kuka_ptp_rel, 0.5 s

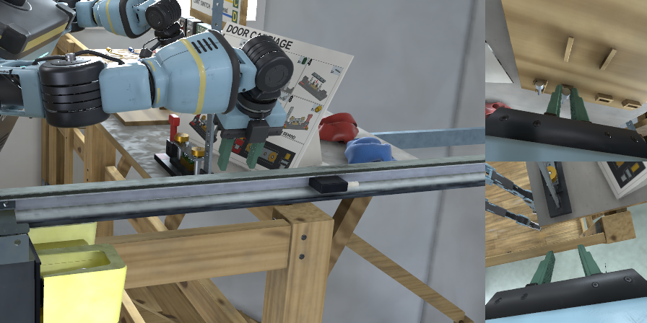R joints 125 32 -90 64 -64 95 -84, 594 -197 108, -18 33 -93, 88 48 0, 45. L joints 125 96 -90 124 77 -86 56, 405 506 64, 32 17 -93, -47 88 0, 17. Torso joints 409. Base. Camera 674 -1553 555, -5 95 -31, 99 8 8

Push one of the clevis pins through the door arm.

L: PTP_REL {A1 0.17, A2 -5.08, A3 5.30, A4 7.67, A5 16.08, A6 -11.54, A7 11.22}
L: GRIP(0.0)
